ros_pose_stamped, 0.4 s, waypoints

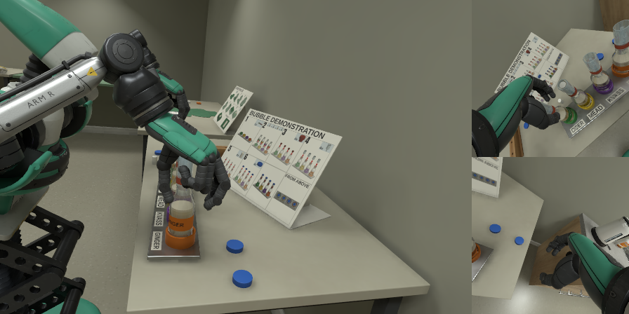R 442 -399 1019, 0 0 -100, 98 -21 0, 47, tips 15 15 124, 24 78 125, 6 78 125, -10 40 66, -21 39 59. L 424 41 1052, 5 4 -100, -97 24 -4, 33, tips 15 -22 125, 24 -70 125, 6 -70 125, -9 -39 63, -21 -40 56. Base. Camera 385 -835 1231, 26 92 -30, 96 -24 12
right_pose: {position: {x: 0.4416, y: -0.3992, z: 1.0190}, orientation: {x: 0.776, y: 0.630, z: 0.002, w: 0.000}}
right_gripper: {position: 0.0474}
right_thumb: {thumb_x: 0.0148, thumb_y: 0.0154, thumb_z: 0.1241}
right_index: {index_x: 0.0243, index_y: 0.0778, index_z: 0.1253}
right_middle: {middle_x: 0.0060, middle_y: 0.0779, middle_z: 0.1247}
right_ring: {ring_x: -0.0097, ring_y: 0.0403, ring_z: 0.0662}
right_little: {little_x: -0.0210, little_y: 0.0392, little_z: 0.0594}
left_pose: {position: {x: 0.4242, y: 0.0414, z: 1.0518}, orientation: {x: -0.618, y: 0.785, z: 0.000, w: 0.034}}
left_gripper: {position: 0.0325}
left_thumb: {thumb_x: 0.0151, thumb_y: -0.0224, thumb_z: 0.1247}
left_index: {index_x: 0.0242, index_y: -0.0697, index_z: 0.1255}
left_middle: {middle_x: 0.0059, middle_y: -0.0701, middle_z: 0.1253}
left_ring: {ring_x: -0.0095, ring_y: -0.0395, ring_z: 0.0629}
left_little: {little_x: -0.0215, little_y: -0.0396, little_z: 0.0560}
base: {forward: 0.0000, left: 0.0000, turn_left: 0.000}

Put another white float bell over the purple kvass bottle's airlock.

right_pose: {position: {x: 0.4416, y: -0.3990, z: 1.0187}, orientation: {x: 0.777, y: 0.630, z: 0.001, w: 0.001}}
right_gripper: {position: 0.0478}
right_thumb: {thumb_x: 0.0150, thumb_y: 0.0147, thumb_z: 0.1241}
right_index: {index_x: 0.0242, index_y: 0.0786, index_z: 0.1253}
right_middle: {middle_x: 0.0059, middle_y: 0.0786, middle_z: 0.1247}
right_ring: {ring_x: -0.0098, ring_y: 0.0398, ring_z: 0.0659}
right_little: {little_x: -0.0212, little_y: 0.0393, little_z: 0.0588}
left_pose: {position: {x: 0.3919, y: 0.1839, z: 1.0117}, orientation: {x: -0.563, y: 0.826, z: 0.003, w: 0.018}}
left_gripper: {position: 0.0318}
left_thumb: {thumb_x: 0.0150, thumb_y: -0.0228, thumb_z: 0.1247}
left_index: {index_x: 0.0242, index_y: -0.0698, index_z: 0.1255}
left_middle: {middle_x: 0.0059, middle_y: -0.0705, middle_z: 0.1253}
left_ring: {ring_x: -0.0095, ring_y: -0.0399, ring_z: 0.0656}
left_little: {little_x: -0.0216, little_y: -0.0396, little_z: 0.0595}
